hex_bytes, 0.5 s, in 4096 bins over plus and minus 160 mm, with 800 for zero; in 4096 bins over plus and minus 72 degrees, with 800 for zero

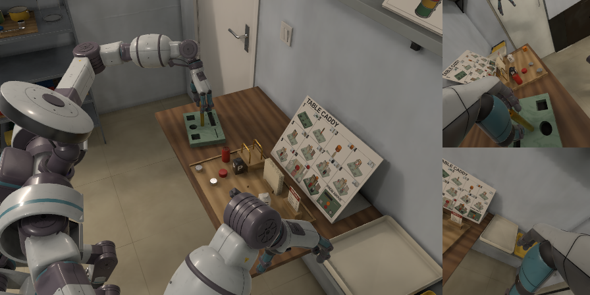R 162 784 476, 0 100 0, 96 0 28, 119, tips 21 -13 152, 30 130 154, 6 130 155. L -90 986 1371, -2 100 1, -57 -2 82, 29, tips 22 -34 153, 33 -83 154, 9 -83 155. Camera 1122, 0 67 74, 100 0 0

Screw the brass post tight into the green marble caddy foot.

7F97FB8008008008000008008008008008008008008008008117EE7FC801800341C2380080080080180E800800800800
